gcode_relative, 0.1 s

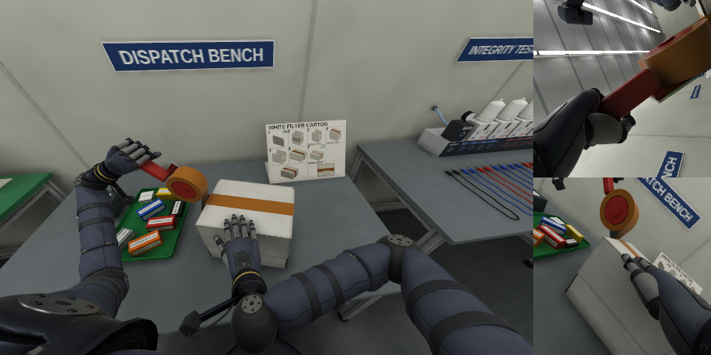R 318 163 925, 34 21 -92, 78 49 40, 29, tips 56 104 75, 26 143 97, 4 153 102, -18 144 98, -40 123 86. L 480 469 1130, 89 -40 23, 46 75 -48, 0, tips 36 -61 104, 20 -34 73, 6 -34 71, -9 -30 67, -21 -29 65. Base. Head 16 42. Camera 129 24 1414, 72 21 -67, 28 -96 0

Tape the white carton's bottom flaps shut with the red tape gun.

T1 G91 G1 X0.0 Y0.0 Z0.0 A0.0 B0.0 C0.0 S14.3
T1 M100 (index) 0.8 1.0 -0.2
T2 G91 G1 X1.5 Y-13.6 Z8.4 A3.9 B0.5 C-0.1 S0.0
